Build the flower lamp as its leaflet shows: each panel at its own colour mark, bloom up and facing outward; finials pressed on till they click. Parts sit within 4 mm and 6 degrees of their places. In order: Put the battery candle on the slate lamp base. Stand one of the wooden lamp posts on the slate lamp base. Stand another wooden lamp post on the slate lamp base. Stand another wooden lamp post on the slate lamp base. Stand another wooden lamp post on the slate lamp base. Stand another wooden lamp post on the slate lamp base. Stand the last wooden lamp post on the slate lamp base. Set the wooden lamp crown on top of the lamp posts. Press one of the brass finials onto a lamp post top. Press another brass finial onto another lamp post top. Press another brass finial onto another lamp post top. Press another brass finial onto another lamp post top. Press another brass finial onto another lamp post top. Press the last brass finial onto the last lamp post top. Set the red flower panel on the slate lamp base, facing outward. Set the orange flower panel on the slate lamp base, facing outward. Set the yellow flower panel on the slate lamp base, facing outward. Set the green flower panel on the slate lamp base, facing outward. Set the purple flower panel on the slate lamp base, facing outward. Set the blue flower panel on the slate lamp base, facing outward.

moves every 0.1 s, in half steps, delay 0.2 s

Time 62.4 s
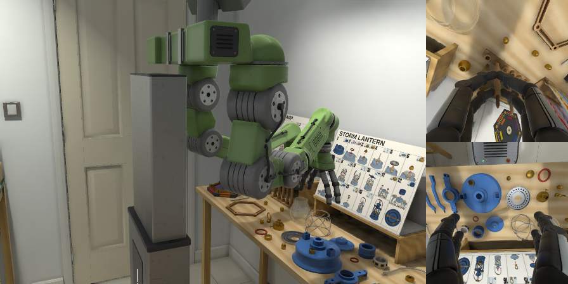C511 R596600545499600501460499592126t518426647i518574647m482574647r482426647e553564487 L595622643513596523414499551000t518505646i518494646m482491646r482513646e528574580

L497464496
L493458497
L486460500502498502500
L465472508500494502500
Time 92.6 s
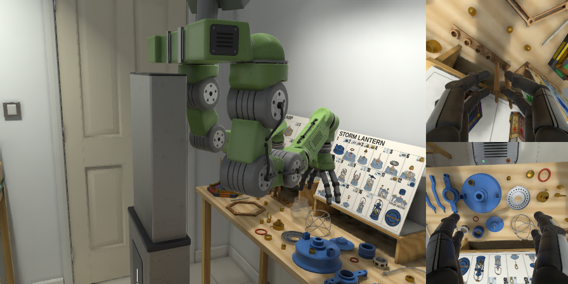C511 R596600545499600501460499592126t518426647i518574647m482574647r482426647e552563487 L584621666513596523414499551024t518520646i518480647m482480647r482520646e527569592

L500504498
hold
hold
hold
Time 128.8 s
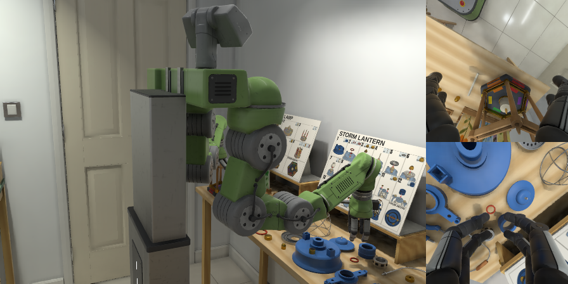C511 R630630525510596526534472590024t518480647i518520646m482520647r482480647e559592474 L509624668500600501421500562126t518596631i518404633m482403633r482596632e498583593

R566514450535568512500
R566516450535566516500
R567514452536564518500
R568514458538564522500
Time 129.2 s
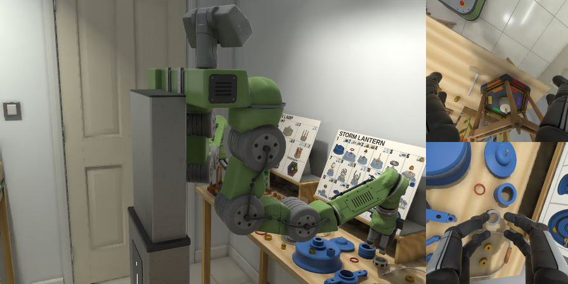C511 R646633516518589542574460554024t518480647i518520646m482520647r482480647e563594468 L509624668501600501421500562126t518596631i518404633m482403633r482596632e498583593

R567510464539562524500
R567510474539560526500e538504483 Le500498500
R566510484542558529500
R568510496544556531500
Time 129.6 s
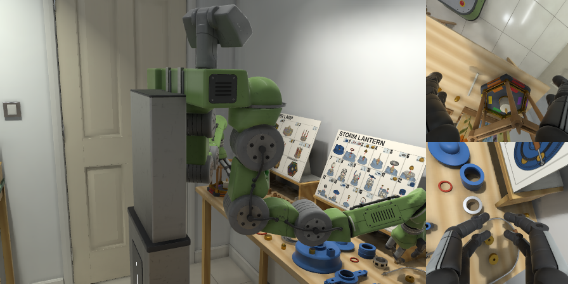C511 R662635508525579556595468503024t518480647i518520646m482520647r482480647e570594464 L509624668501600501421500562126t518596631i518404633m482403633r482596632e498583593

R572506504544554533500
R569506512543550535500
R564506519540544534500
R548504520533534527500
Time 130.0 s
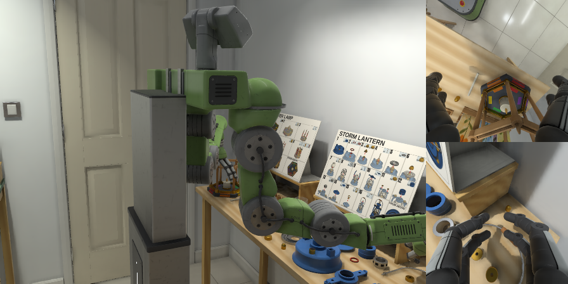C511 R678636508531567568592498460024t518480647i518520646m482520647r482480647e581591462 L509624668500600501421500562126t518596631i518404633m482403633r482596632e498583593

R533502517524522520500
R516500511512512510500
R503498506
hold
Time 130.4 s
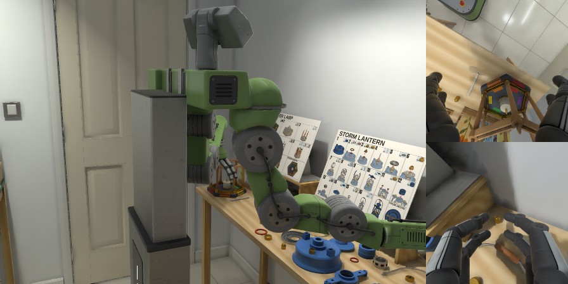C511 R686637511534559573582520446024t518480647i518520646m482520647r482480647e589588462 L510624668500600501421500562126t518596631i518404633m482403633r482596632e498583593

hold
hold
hold
R498500500
R498500502
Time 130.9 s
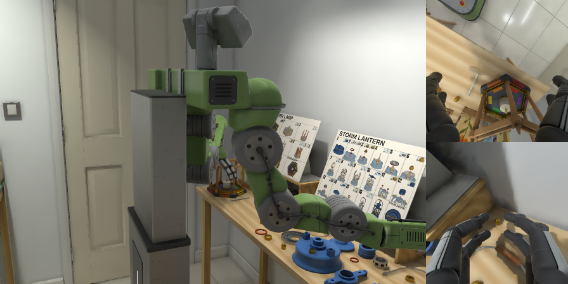C511 R686637511534559573582520446024t518480647i518520646m482520647r482480647e588588462 L509624668500600501421500562126t518596631i518404633m482403633r482596632e498583593

hold
hold
hold
R506510513
R515522528
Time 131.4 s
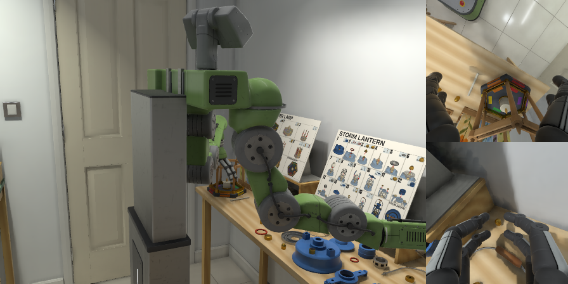C511 R686638511534559573582520446024t518480647i518520646m482520647r482480647e588589462 L509624668500600501421500562126t518596631i518404633m482403633r482596632e498583593

R518528535
R516528534
R513522528
R507516519500500500500
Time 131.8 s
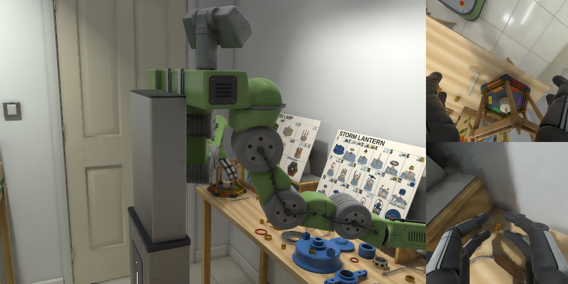C511 R689643517534559573582520446024t518480647i518520646m482520647r482480647e594587466 L509624668500600501421500562126t518596631i518404633m482403633r482596632e498583593

R504508510
hold
hold
hold
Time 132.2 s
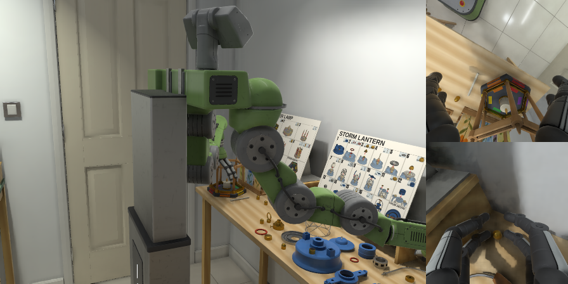C511 R691646521534559574582520446024t518480647i518520646m482520647r482480647e597586467 L509624668500600501421500562126t518596631i518404633m482403633r482596632e498583593

hold
hold
R497498496
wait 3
R496498499
hold
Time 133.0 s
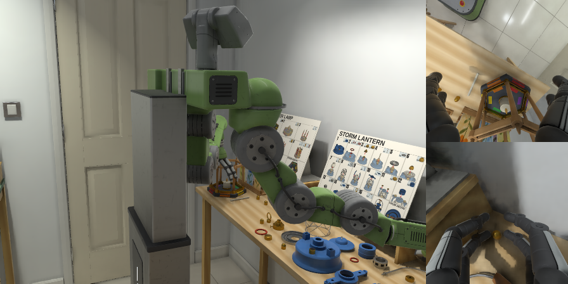C511 R691646521534559573582520446024t518480647i518520646m482520647r482480647e596586467 L509624668500600501421500562126t518596631i518404633m482403633r482596632e498583593

R496498501
hold
hold
hold
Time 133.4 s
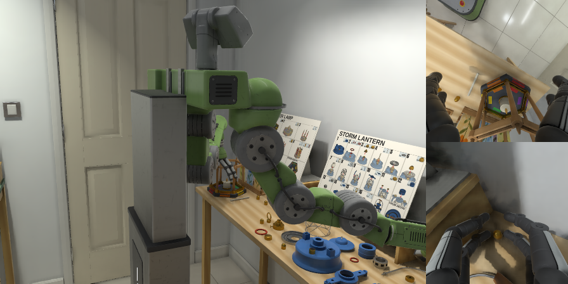C511 R691646521534559573582520446024t518480647i518520646m482520647r482480647e596587467 L509624668500600501421500562126t518596631i518404633m482403633r482596632e498583593

Rt500506500i500495500m500495500r500505500
hold
Rt500506500i500495500m500495500r500505500
Rt500506500i500495500m500495500r500505500
Rt500506500i500495500m500495500r500505500
Rt500506500i500495500m500500499r500500499
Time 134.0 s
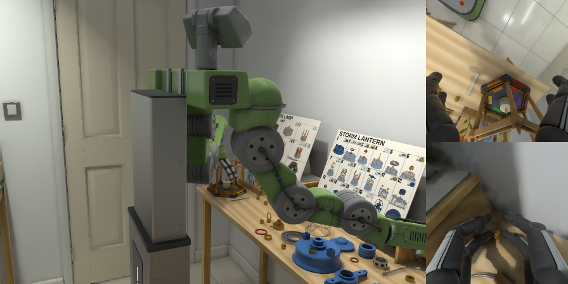C511 R691646521534559573582520446012t518487647i518515647m482516647r482485647e596587467 L509624668500600501421500562126t518596631i518404633m482403633r482596632e498583593

Rt500506500i500495500m500500499r500500499
Ri500495500
Ri500495500
Rt500503498i500496498m500496499r500504499
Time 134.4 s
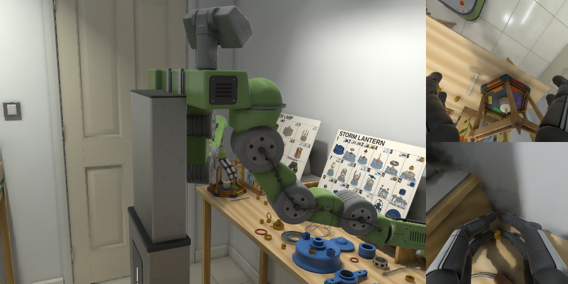C511 R691646521534559573582520446000t518494647i518509647m482516647r482485647e596587467 L509624668500600501421500562126t518596631i518404633m482403633r482596632e498583593

Rt500507496i500491495m500490496r500510496
Rt500511494i500485492m500484494r500516494
Rt500512493i500483491m500482492r500518492
Rt500512494
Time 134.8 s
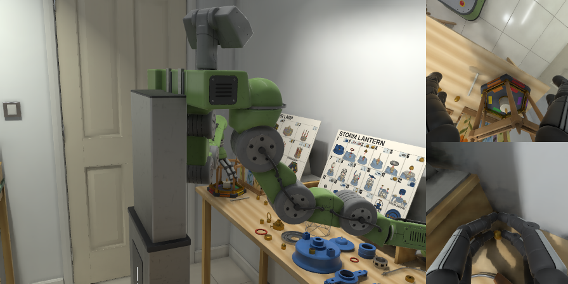C511 R691646521534559573582520446000t518496646i518507646m482514646r482487646e596587467 L509624668500600501421500562126t518596631i518404633m482403633r482596632e498583593

hold
hold
R498496498502500498500
L501498496500498500500
L514498489500490500500
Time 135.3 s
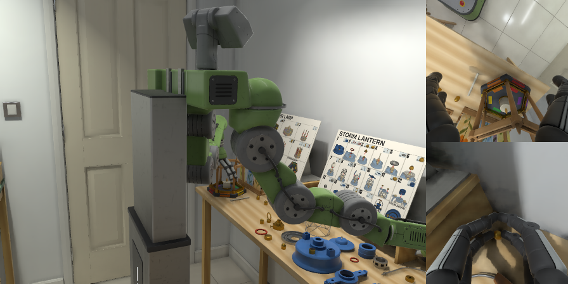C511 R691646521534559573582520446000t518497646i518507646m482514646r482487646e596587467 L509624668500600501421500562126t518596631i518404633m482403633r482596632e498583593

R499496496 L530498485500480500500
R496484490 L551496477500466500500
R493472483 L566494470500456500500
R487468470e481508485 L570494470500454500500
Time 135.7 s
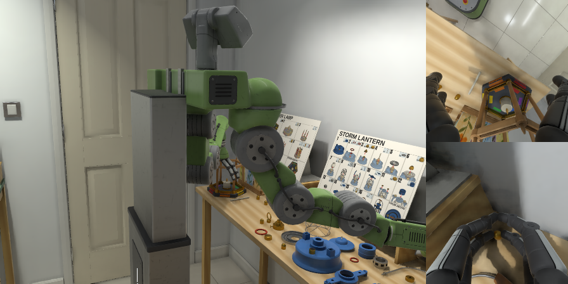C511 R691645521534558574582520446000t518497646i518507646m482514646r482487646e595587467 L514624665500600501415500553126t518596631i518404633m482404633r482596632e500582590

R481470459e477514482 L564498473500458500500
R470474457 L549500479500468500500
R461478460 L534500484500478498500
R439484474 L517498491
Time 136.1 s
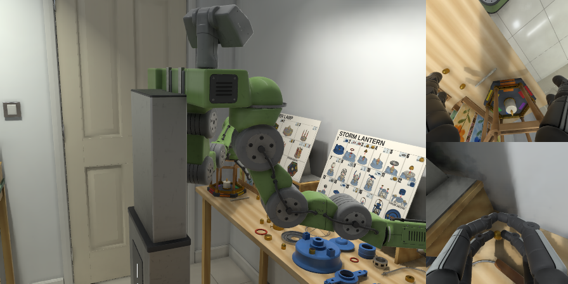C511 R688638514535558574582519446000t518497646i518507646m482514646r482487646e589590463 L528623659499600501403499524126t518596631i518404633m482403633r482596632e505579587

R420484486
R403484493500498502500 L498498500500500500500
R398480496 Le503508506
R397480504
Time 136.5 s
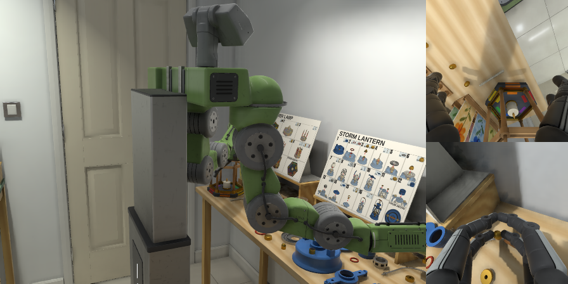C511 R674635509535558573582519446000t518497646i518507646m482514646r482487646e572596461 L531623658500600501401499517126t518596631i518404633m482403633r482596632e505578587

R405480515
R429486525
R456492528
R479498520
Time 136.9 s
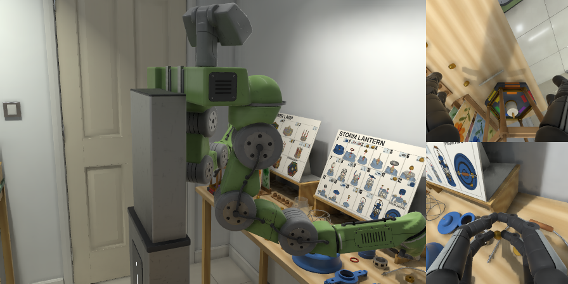C511 R654631511535559573582519446000t518497646i518507646m482514646r482487646e553598461 L531623658499600501401499517126t518596631i518404633m482403633r482596632e506579587

hold
R498500498
hold
hold
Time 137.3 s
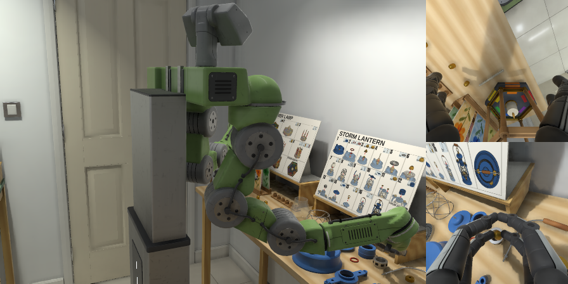C511 R650630514534559574582520446000t518497646i518507646m482514646r482487646e551598462 L531623658499600501401499517126t518596631i518404633m482403633r482596632e506579587

hold
L498498498
hold
L498500498
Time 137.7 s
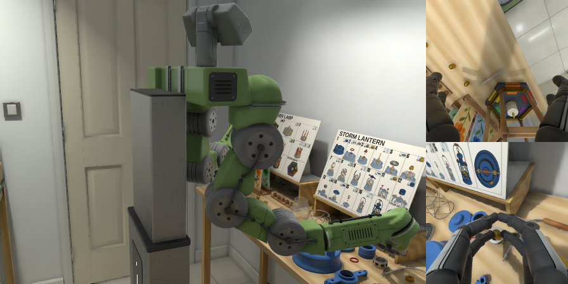C511 R650630514534559574582520447000t518497646i518507646m482514646r482487646e551598462 L531623658499600501401499517126t518596631i518404633m482403633r482596632e506579587

hold
L498498498
hold
R500496498 L498494498
R500488498e500486500 L500486498
R498474498e500472500 L500474498
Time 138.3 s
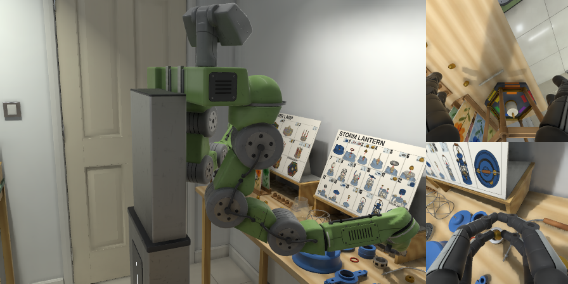C511 R650630514534559574582520447000t518497646i518507646m482514646r482487646e551598462 L531623658499600501401499517126t518596631i518404633m482403633r482596632e506579587

R498462498e500462502 L498462498e503464504
R498454498e500454500 L497454496e500454502
R498444498e502446500 L498444498e500444502
R500436498e502444500 L500436498e503440504
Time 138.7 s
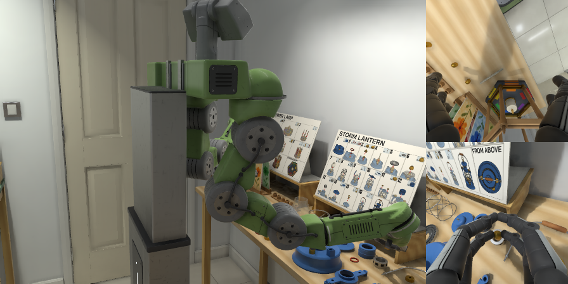C511 R650624514534559574582520447000t518497646i518507646m482514646r482487646e551591462 L531617658499600501401499517126t518596631i518404633m482403633r482596632e506572587

R500442498e502450500 L500440498e503446504
R500450498e502454500 L500450498e500452502
R500456498e500456500 L498456498e500456502
R500456498e500456500 L498456498e500456502
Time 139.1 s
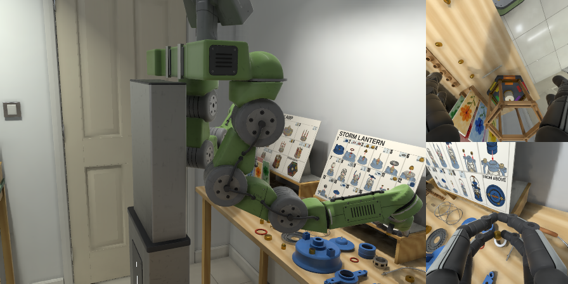C511 R650612514534559574582520447000t518497646i518507646m482514646r482487646e551580462 L531605658499600501401499517126t518596631i518404633m482403633r482596632e506560587

R498456498e500456500 L498456498e500456502
R498454498e500456500 L499454496e500456502
R498452498e500456500 L499452496e500456502
R500454498e502456500 L500454498e500456502
